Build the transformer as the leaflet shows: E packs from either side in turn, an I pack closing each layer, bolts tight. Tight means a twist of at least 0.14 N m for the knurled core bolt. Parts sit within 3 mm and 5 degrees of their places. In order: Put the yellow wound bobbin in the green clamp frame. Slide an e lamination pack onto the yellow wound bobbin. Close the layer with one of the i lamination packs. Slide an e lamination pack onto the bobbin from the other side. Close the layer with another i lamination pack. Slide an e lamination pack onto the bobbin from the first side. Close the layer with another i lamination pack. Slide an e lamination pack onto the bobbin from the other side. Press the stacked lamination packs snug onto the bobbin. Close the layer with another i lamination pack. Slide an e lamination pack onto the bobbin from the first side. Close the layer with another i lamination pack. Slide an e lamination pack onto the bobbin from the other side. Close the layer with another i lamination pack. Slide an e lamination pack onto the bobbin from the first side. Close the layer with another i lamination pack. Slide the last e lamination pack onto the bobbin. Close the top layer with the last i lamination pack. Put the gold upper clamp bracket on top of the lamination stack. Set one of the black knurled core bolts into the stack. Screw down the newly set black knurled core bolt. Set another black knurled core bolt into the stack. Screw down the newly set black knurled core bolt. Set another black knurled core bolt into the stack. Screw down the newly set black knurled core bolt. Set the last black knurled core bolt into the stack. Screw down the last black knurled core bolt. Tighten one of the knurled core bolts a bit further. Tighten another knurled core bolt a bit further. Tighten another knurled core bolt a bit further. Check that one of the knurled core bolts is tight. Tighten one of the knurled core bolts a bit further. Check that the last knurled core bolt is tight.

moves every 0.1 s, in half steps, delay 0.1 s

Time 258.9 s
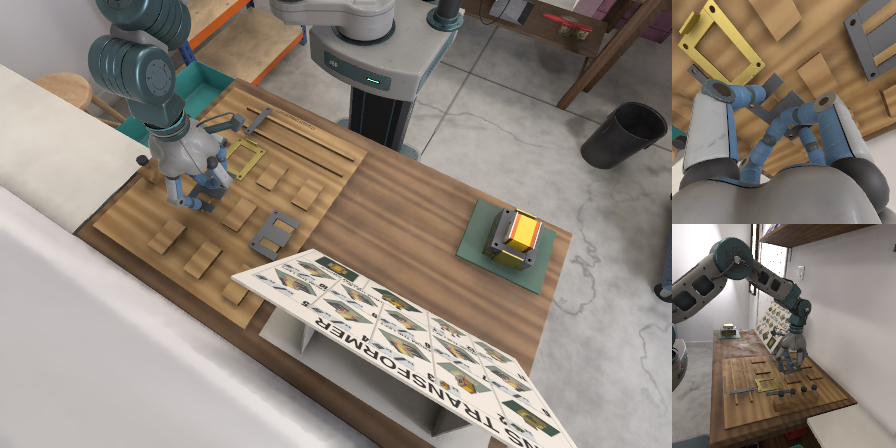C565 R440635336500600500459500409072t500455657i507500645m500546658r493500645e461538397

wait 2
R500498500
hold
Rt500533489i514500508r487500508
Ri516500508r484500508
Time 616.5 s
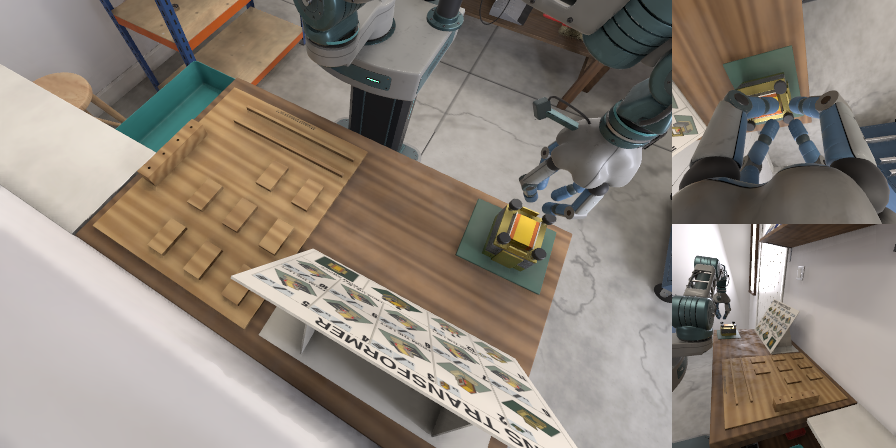C565 R594619321500600500599500514026t500477657i523500658m500523657r477500657e541546369

R491500505498412501500
R489498506498412501500
R492498506500410500500
R491498505500410500500
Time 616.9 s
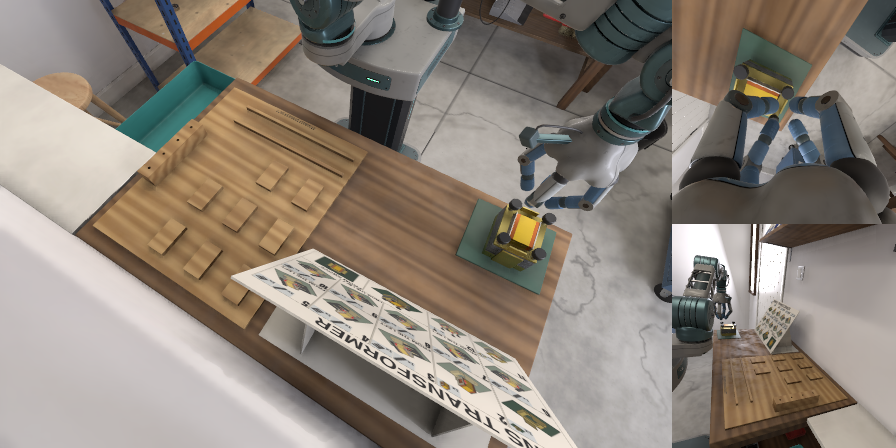C565 R592619322500600500569500572026t500477657i523500658m500523657r477500657e539546371

R490498503500412500500e489500506
R491504505500414500500e491504505
R492510506500418500500e493504503
R494518505500430500500
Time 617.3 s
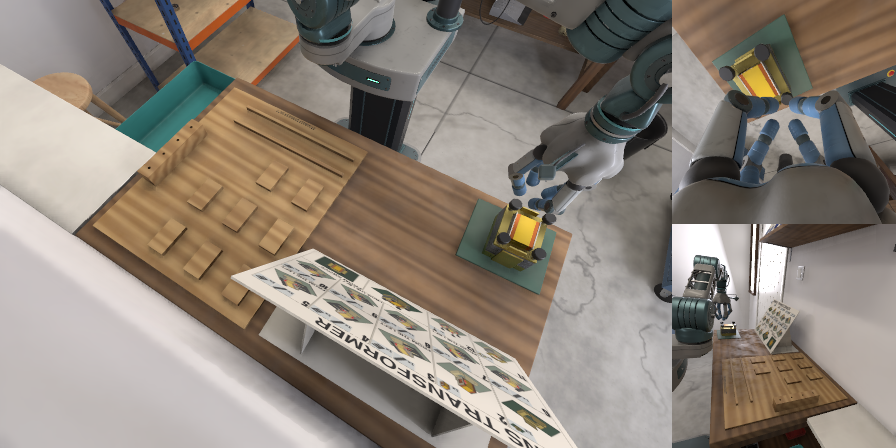C565 R590619323500600500510500599026t500477657i523500658m500523657r477500657e537546371

R495526504500444500500
R496532501500462500500
R497532500500482500500
R497528503500494500500
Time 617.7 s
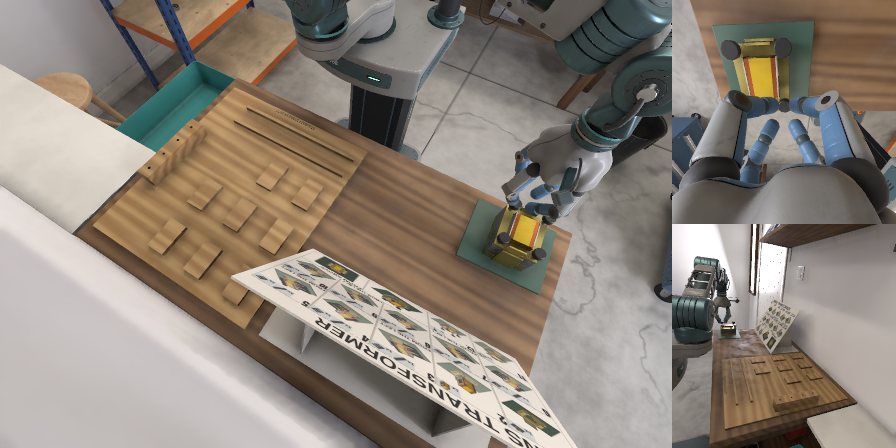C565 R589625324500600500474500596026t500477657i523500658m500523657r477500657e536547372

R498522501
R500512500
hold
hold
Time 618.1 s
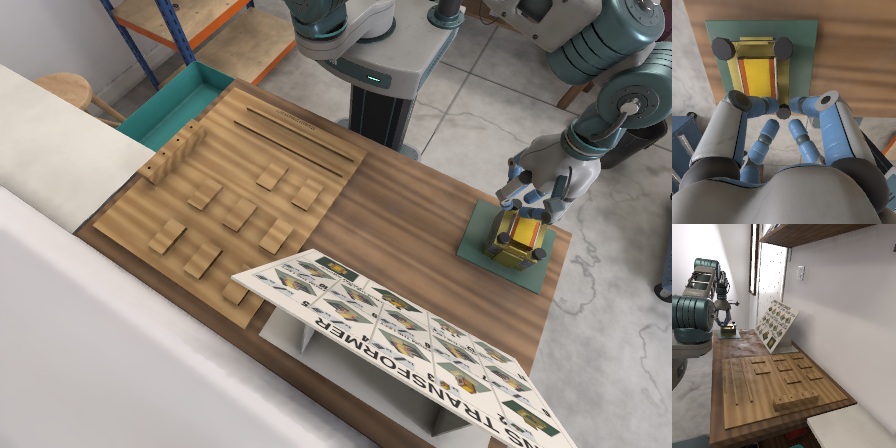C565 R589629324500600500472500596026t500477657i523500658m500523657r477500657e537548371

R500494500
R500500500
R500508500
R500508500
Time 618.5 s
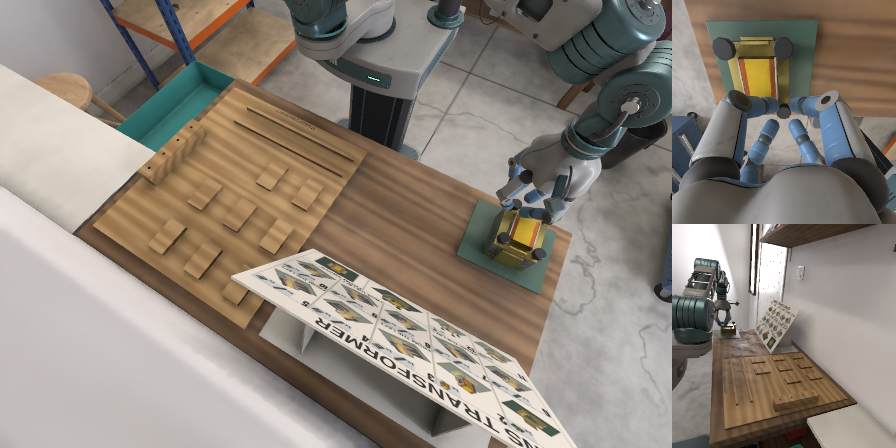C565 R589629324500600500473500596026t500477657i523500658m500523657r477500657e537549371

hold
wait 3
R500502500
R500506500
hold
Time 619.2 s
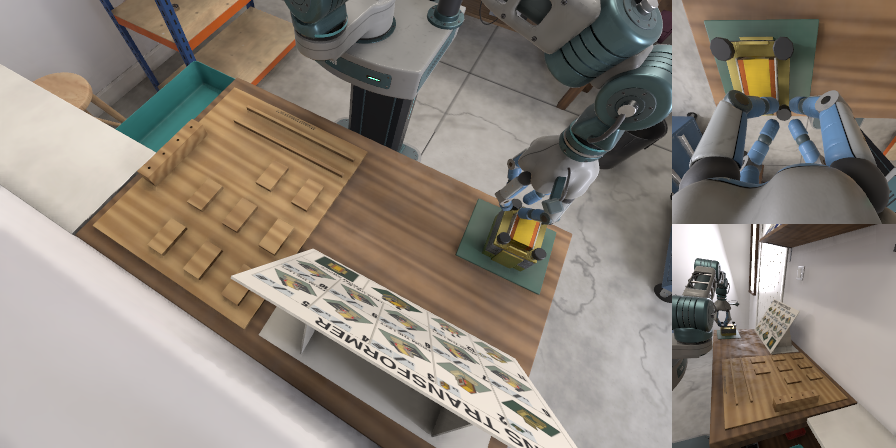C565 R589630324500600500473500596026t500477657i523500658m500523657r477500657e537549371

hold
hold
Rt500505500i494500499m500495500r505500500
hold
Rt500505500i494500500m500495500
